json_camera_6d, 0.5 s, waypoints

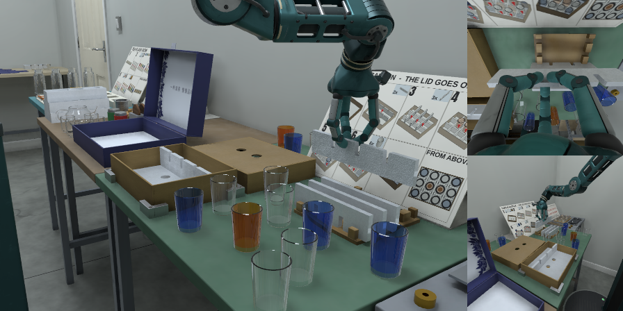R 235 -32 886, 1 96 28, 4 28 -96, 10, tips 0 -12 151, 11 6 151, -14 8 152. Base. Camera 363, 0 -96 -28
{"arm": {"position": [0.235, -0.032, 0.886], "rotation": [0.999, -0.019, 0.038, 0.041, 0.281, -0.959], "gripper": 0.010, "thumb": [0.000, -0.012, 0.151], "index": [0.011, 0.006, 0.151], "middle": [-0.014, 0.008, 0.152]}, "base": [0.000, 0.000, 0.000]}

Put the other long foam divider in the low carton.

{"arm": {"position": [0.153, -0.038, 0.911], "rotation": [0.999, -0.011, 0.040, 0.042, 0.281, -0.959], "gripper": 0.000, "thumb": [-0.001, -0.009, 0.149], "index": [0.006, 0.007, 0.149], "middle": [-0.004, 0.001, 0.146]}, "base": [0.000, 0.000, 0.001]}
